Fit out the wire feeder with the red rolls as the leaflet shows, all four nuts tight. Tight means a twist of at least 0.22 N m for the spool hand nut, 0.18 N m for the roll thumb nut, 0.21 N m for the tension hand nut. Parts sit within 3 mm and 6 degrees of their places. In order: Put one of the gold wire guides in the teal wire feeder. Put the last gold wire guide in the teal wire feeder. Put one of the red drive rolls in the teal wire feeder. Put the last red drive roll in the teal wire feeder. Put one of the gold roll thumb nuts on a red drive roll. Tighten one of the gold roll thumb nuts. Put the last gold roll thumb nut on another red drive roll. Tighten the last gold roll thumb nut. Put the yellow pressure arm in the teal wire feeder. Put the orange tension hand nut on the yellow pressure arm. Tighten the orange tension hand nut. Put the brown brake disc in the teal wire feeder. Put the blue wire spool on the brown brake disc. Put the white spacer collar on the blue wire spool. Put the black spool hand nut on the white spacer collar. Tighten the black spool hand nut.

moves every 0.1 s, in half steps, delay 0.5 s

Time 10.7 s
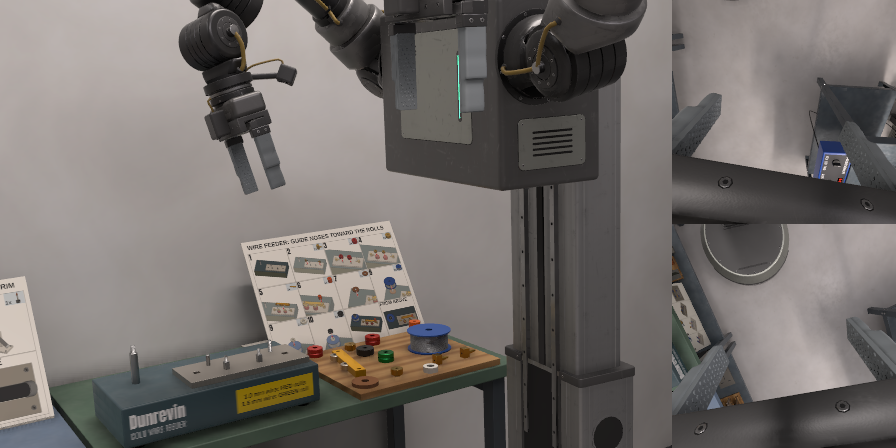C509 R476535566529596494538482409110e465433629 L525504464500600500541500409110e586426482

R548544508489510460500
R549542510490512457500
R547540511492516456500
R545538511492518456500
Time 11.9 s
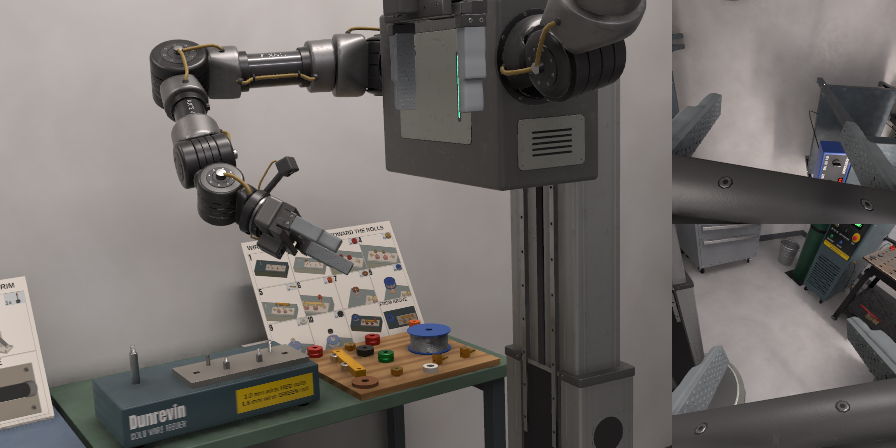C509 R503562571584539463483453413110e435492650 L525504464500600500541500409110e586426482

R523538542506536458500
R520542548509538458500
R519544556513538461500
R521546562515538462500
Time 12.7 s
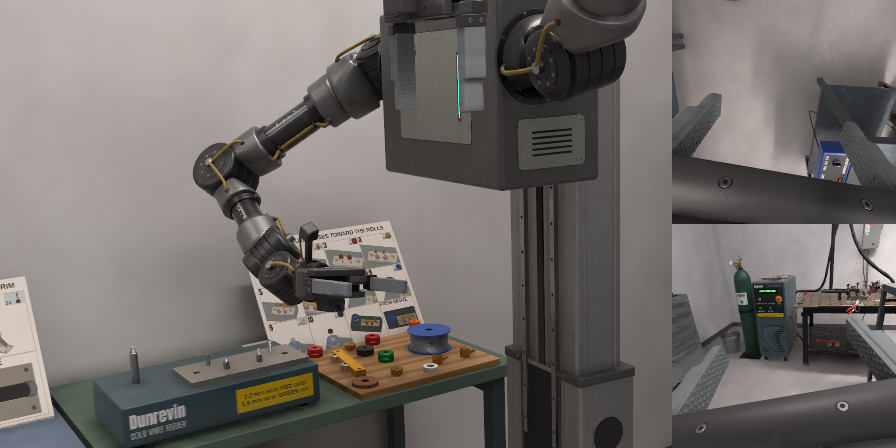C509 R515577586565492424424487436110e448540685 L525504464500600500541500409110e586426482

R542554591531532469500e588508588
R550554594535530472500e584498581
R558554596537528472500e580490574
R563548600540524473500e576480570
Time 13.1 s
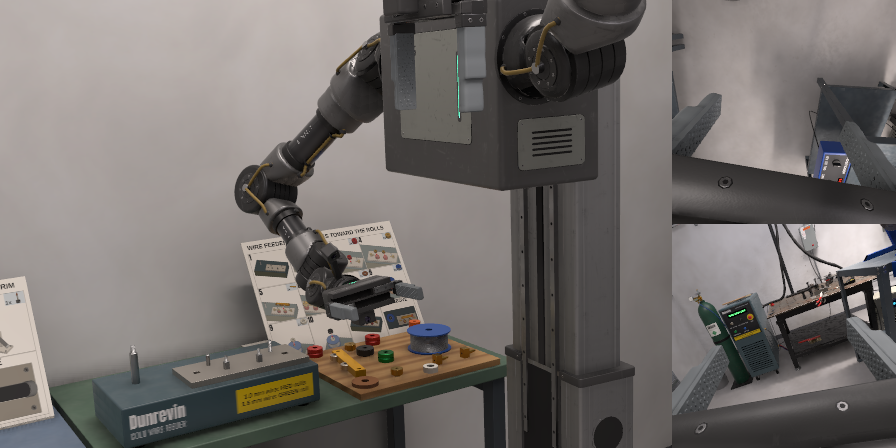C509 R520587600539490408410516460110e465552706 L525504464500600500541500409110e586426482

R567542605541522475500e571472566
R568536606542520477500e565468560
R574532608545520475500e562464555
R576530609547518474500e557464549
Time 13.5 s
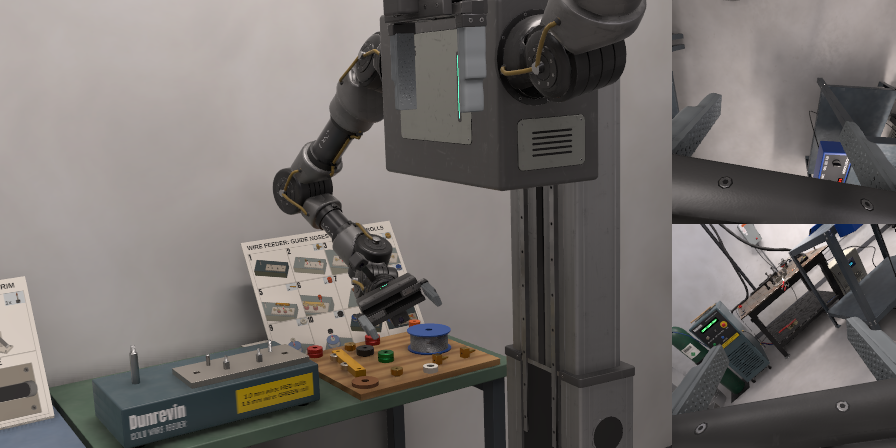C509 R529599620516507402410541488110e483554725 L525504464500600500541500409110e586426482

R580526611548514476500e553464542
R583518612551512476500
R582508610549510477500
R581502613549508477500
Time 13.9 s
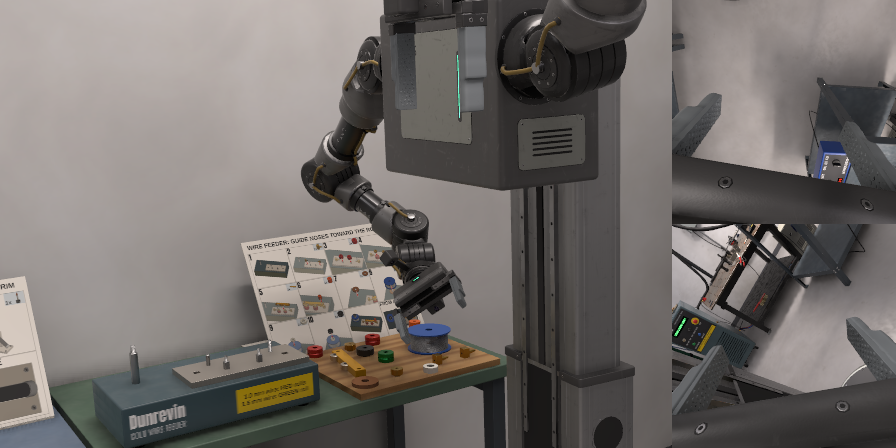C509 R543607642504534406419556517110e498549738 L525504464500600500541500409110e586426482

R573494611547508478500
R559490607543508483500
R540490606542508488500e524458523
R521490603543508495500e519456522
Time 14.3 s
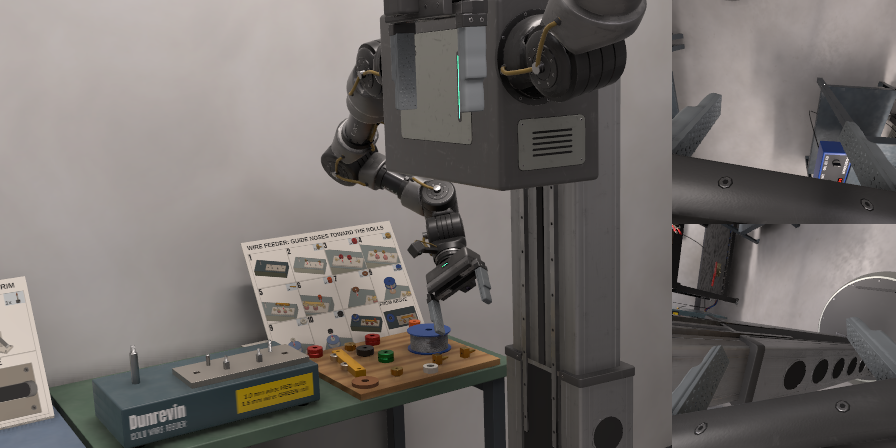C509 R559612665504564423433559546110e509541748 L525504464500600500541500409110e586426482

R502492599541508500500e514460517
R489494595537508505500e509464516
R481494589533508507500e505468513
R478490583532508508500e501472511
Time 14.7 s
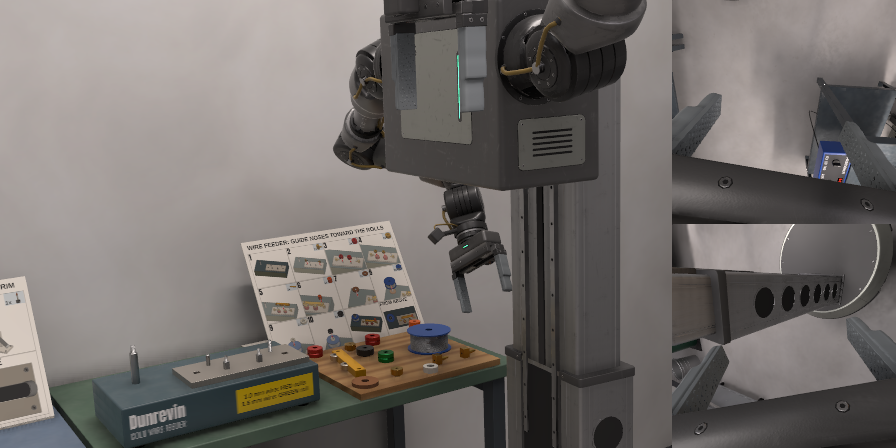C509 R574610688511584447444549567110e515533753 L525504464500600500541500409110e586426482

R477488574527506508500e502474508
R480490566524504507500e504476507
R481490556522504506500
R484490545516504505500
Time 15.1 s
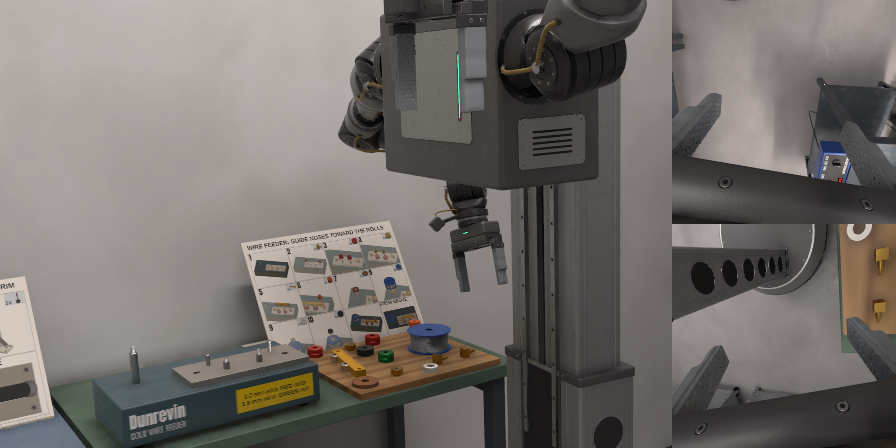C509 R574609709508596472449528581110e518525757 L525504464500600500541500409110e586426482

R487490535512504505500
R491492525509502504500
R497496515505500502500
R498500505503500501500
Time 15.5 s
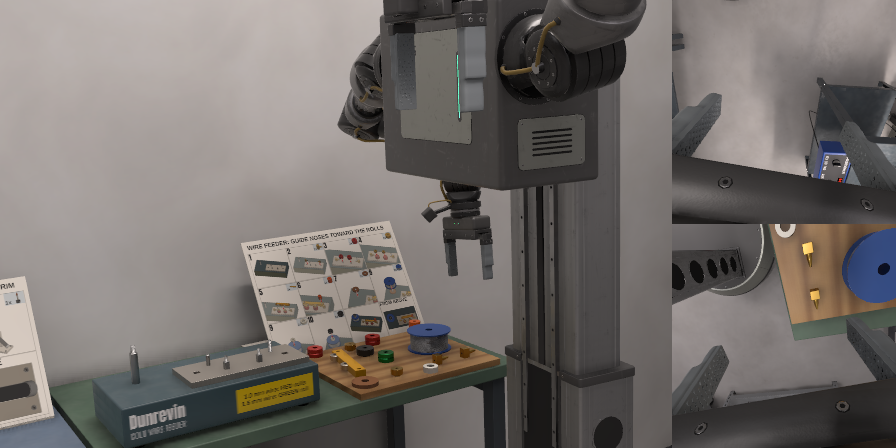C509 R569606725502600493452508587110e518518759 L525504464500600500541500409110e586426482

hold
hold
hold
R500516500
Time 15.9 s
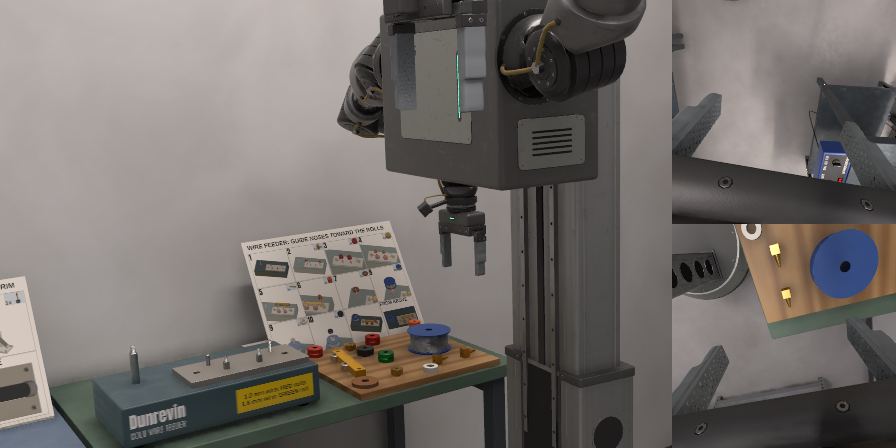C509 R567605731500600499453501588110e518516760 L525504464500600500541500409110e586426482

R500534500502500499488
R498554501
R500566500500500500460
R501582502500500500460
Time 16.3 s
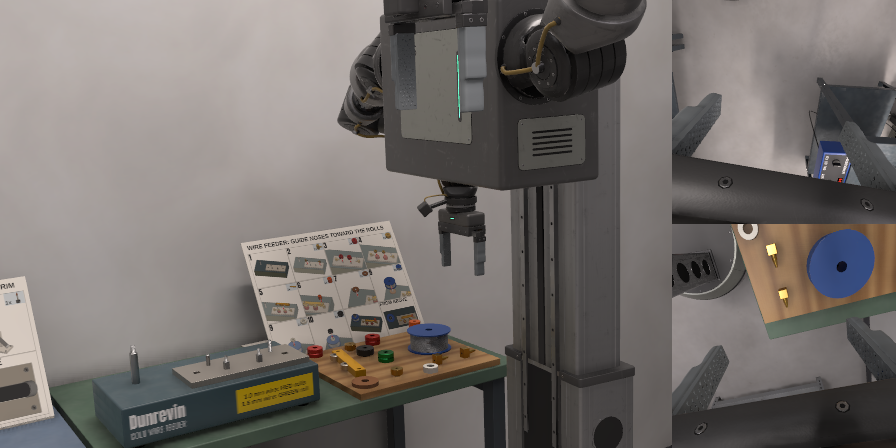C509 R567605731500600500453500588110e518516760 L525504464500600500541500409110e586426482

R500592500500500500460
R500592500500500500461
R500586500
R500574500
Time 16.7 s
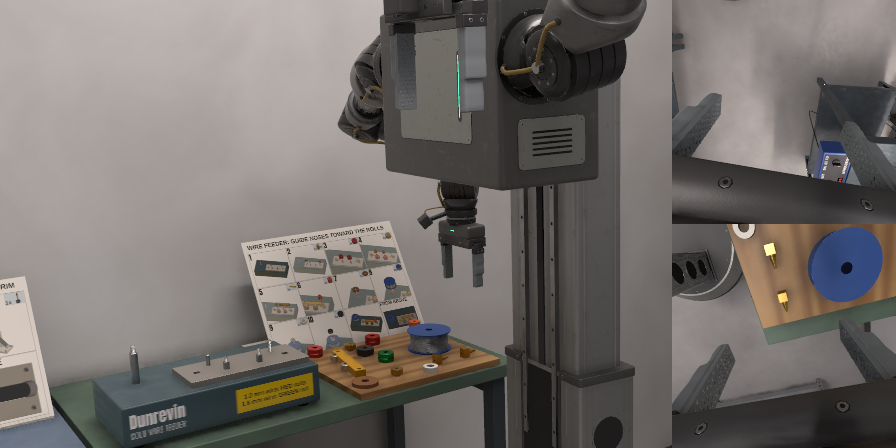C509 R567613731500600500453500588091e519519759 L525504464500600500541500409110e586426482

R500560500
R500542500
R500528500
R500514500
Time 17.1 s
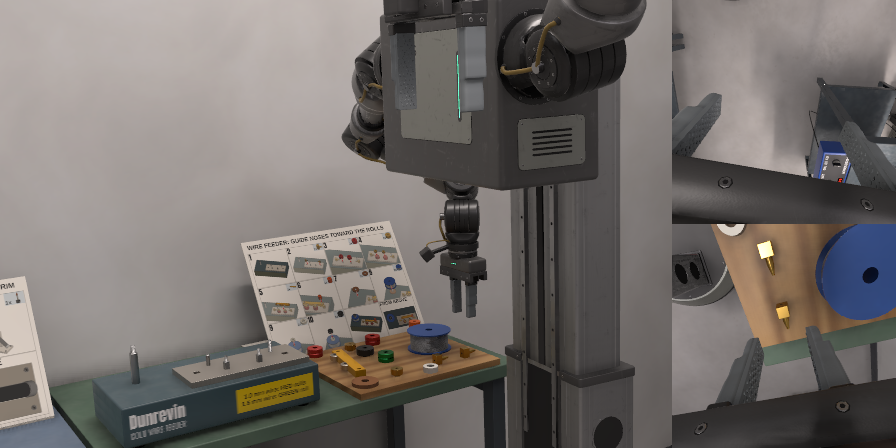C509 R567632731499600500453500588034e521528756 L525504464500600500541500409110e586426482

hold
hold
R500510500500498500500
R500522500499496498500
